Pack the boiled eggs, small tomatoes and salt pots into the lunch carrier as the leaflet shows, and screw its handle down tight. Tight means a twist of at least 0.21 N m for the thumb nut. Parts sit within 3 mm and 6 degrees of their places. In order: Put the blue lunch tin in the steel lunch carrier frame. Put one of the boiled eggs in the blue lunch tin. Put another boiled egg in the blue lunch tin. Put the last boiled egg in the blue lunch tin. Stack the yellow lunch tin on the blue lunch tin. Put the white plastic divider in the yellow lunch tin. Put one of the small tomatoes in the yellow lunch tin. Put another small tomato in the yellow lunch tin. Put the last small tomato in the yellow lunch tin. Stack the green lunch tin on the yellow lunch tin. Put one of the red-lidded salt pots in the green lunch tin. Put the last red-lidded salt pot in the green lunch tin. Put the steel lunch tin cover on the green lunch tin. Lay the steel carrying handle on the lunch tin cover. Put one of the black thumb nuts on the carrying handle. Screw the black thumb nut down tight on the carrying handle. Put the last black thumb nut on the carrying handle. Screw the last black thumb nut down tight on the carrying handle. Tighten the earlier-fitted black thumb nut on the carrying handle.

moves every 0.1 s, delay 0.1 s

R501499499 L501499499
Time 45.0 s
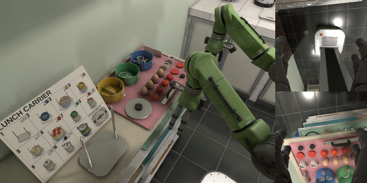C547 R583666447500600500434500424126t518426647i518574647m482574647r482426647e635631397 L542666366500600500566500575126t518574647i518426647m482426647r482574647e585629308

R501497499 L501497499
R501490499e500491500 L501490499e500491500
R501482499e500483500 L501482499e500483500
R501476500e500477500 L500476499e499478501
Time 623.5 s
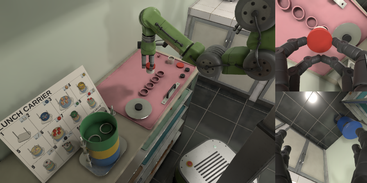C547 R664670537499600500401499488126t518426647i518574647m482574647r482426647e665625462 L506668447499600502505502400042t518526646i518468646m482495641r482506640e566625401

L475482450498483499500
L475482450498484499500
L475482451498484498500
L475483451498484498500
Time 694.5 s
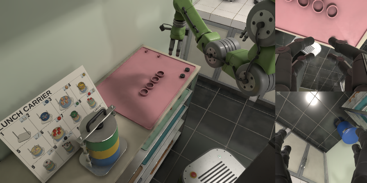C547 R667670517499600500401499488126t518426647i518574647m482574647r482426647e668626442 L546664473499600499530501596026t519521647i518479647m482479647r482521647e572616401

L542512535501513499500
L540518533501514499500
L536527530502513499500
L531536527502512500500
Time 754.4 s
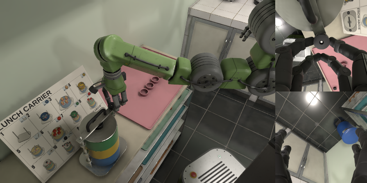C547 R667670517499600500401499488126t518426647i518574647m482574647r482426647e668626443 L475659378501600500442500582021t519519646i518482646m482495646r482504646e549613371

L501499499500505501500
L502499498500510500500
L502499498500513500500e500502500
L501499498500512500500
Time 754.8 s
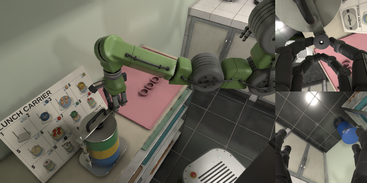C547 R667670517499600500401499488126t518426647i518574647m482574647r482426647e669626442 L475659377501600500449500586021t519519646i518482646m482495646r482504646e550613371

hold
L501499499500503500500
hold
hold
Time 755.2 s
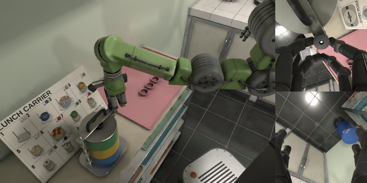C547 R667670517499600500401499488126t518426647i518574647m482574647r482426647e668626443 L475659377500600500457500590021t519519646i518481646m482495646r482504646e550614371

L501498499500505500500
L501498498500510500500
L501498497500512501500
L501498498500512501500
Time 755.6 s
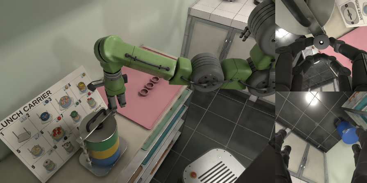C547 R667670517499600500401499488126t518426647i518574647m482574647r482426647e668626443 L475659377501600500465500594021t519519646i518482646m482495646r482504646e550613371

hold
L501498499500503500500
hold
hold
hold
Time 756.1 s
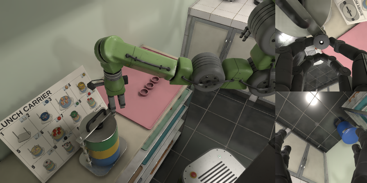C547 R667670517499600500401499488126t518426647i518574647m482574647r482426647e668626443 L475659376501600500473500596021t519519646i518482646m482495646r482504646e550613371

hold
L501498499500506501500
L501498498500511501500
L501498497500513500500
L501498498500512500500i501534482
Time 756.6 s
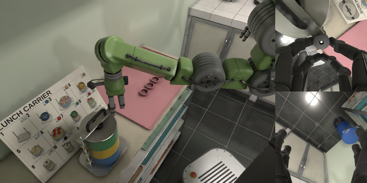C547 R667670517499600500401499488126t518426647i518574647m482574647r482426647e668626443 L475659376500600500480500598021t519519646i518482646m482495646r482504646e551613371

Li501534482
Li501534482
Lt499478490i502534482
Li502534482
Lt499483493i501526488m500527484r500473484
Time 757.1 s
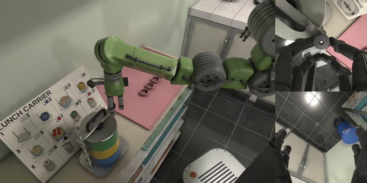C547 R667670517499600500401499488126t518426647i518574647m482574647r482426647e668626443 L475659376500600500490500599022t519519646i518481646m482495647r482505646e551612371

Lt500494498i500510497m500510496r500490496
Lt500501500i500499500m500499500r500501500
Lt500501500i500499500m500499500
L501499499500501500500t500502499i500499499m500499499r500501499
L501499499i500499499m500498499r500502499
Lt500506500i500495500m500494500r500506500
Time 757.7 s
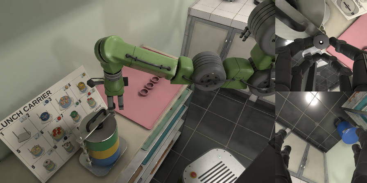C547 R667670517499600500401499488126t518426647i518574647m482574647r482426647e668626443 L475659376500600500491500600027t519521645i518479646m482492647r482507647e551612371

Lt499509501i500491500m500485500r500515500
Lt499507501i500493500m500483500r500517500
Lt499502501i500497500r500514500
Lt500498500i500502500
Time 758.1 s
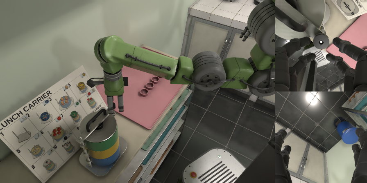C547 R667670517499600500401499488126t518426647i518574647m482574647r482426647e669626443 L475659376500600500491500600042t519529646i518471646m482479647r482521646e551612371

Lt500497500
hold
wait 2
L500500501500493500500
L500500502500486500500
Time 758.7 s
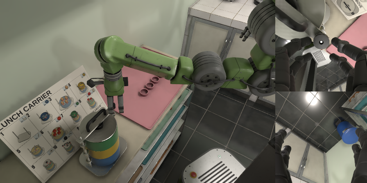C547 R667670517499600500401499488126t518426647i518574647m482574647r482426647e668626443 L475659376500600500491500600037t519526646i518474646m482474646r482526647e551612371

L500499502500482500500
L501499502500482501500
L501499502500482500500
L501499502500482500500
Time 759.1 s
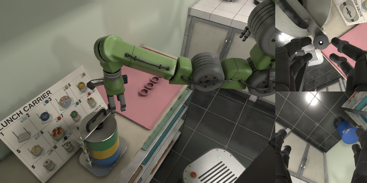C547 R667670517499600500401499488126t518426647i518574647m482574647r482426647e668626443 L475659377500600500469500595037t519526646i518474646m482474646r482526647e550613371

L500499502501482500500
L500500502501483500500
L500499501500489500500
hold
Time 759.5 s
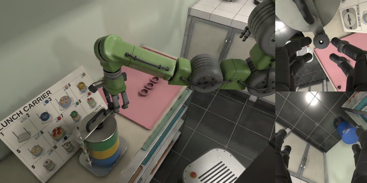C547 R667670517499600500401499488126t518426647i518574647m482574647r482426647e668626443 L475659378500600500446500584037t519526646i518474646m482474646r482526647e549614371

hold
L501499499t500498500i500502500m500503500r500497500
Lt500496500i500504500m500505500r500495500
hold
Lt500496500i500504500m500505500r500495500
